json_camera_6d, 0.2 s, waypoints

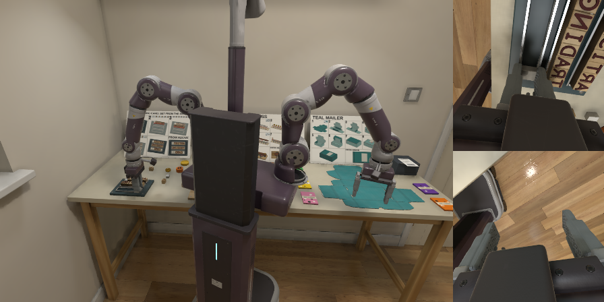R 544 170 915, -1 91 42, 90 19 -40, 94. L -426 173 1163, -1 91 41, 7 -41 91, 21. Base. Camera 674, 1 -91 -41
{"right": {"position": [0.544, 0.170, 0.915], "rotation": [0.440, -0.369, 0.819, 0.898, 0.190, -0.396], "gripper": 0.094}, "left": {"position": [-0.426, 0.173, 1.163], "rotation": [-0.997, -0.038, 0.064, 0.074, -0.408, 0.910], "gripper": 0.021}, "base": [0.000, 0.000, 0.000]}

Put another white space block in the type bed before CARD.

{"right": {"position": [0.544, 0.170, 0.915], "rotation": [0.439, -0.369, 0.819, 0.898, 0.190, -0.396], "gripper": 0.094}, "left": {"position": [-0.423, 0.175, 1.164], "rotation": [-0.997, -0.039, 0.063, 0.074, -0.408, 0.910], "gripper": 0.016}, "base": [0.000, 0.000, 0.000]}
